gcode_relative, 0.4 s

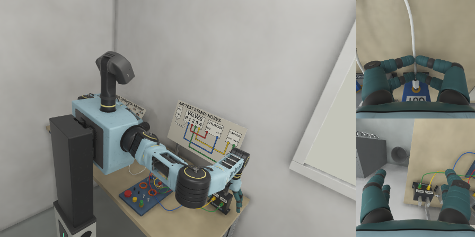R 323 -507 218, 0 0 -100, -21 98 0, 112, tips 19 -66 131, 19 66 131, -19 66 131, -19 -66 131. L 390 142 46, 3 0 -100, 1 100 0, 0, tips 19 7 110, 19 -9 110, -19 -8 110, -19 8 110. Base. Camera -380 -732 856, 72 57 -39, 66 -73 15

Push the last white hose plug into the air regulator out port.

T1 G91 G1 X0.0 Y0.0 Z0.0 A0.0 B0.0 C0.0 S111.2
T2 G91 G1 X1.2 Y-0.7 Z0.8 A0.0 B0.0 C0.0 S0.3
T2 M100 (middle) 0.0 1.0 -1.0
